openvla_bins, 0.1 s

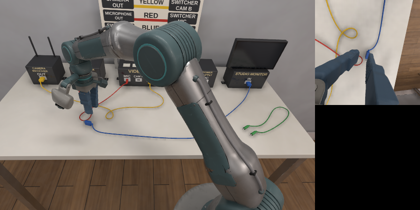R -276 20 771, -7 79 61, -27 58 -77, 24. Base. Camera 637, 5 -73 -68

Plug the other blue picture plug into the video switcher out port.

124 134 133 128 128 128 67 128 128 128
